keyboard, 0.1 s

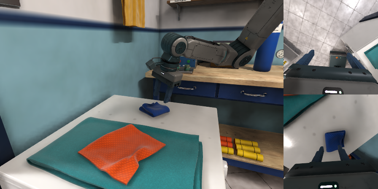R 76 230 602, -16 97 19, -62 -25 75, 47. L 133 58 -150, 0 100 0, -40 0 92, 110. Camera 1167, -1 34 94, 100 2 0

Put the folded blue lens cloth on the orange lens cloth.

R> a1 f6 w1
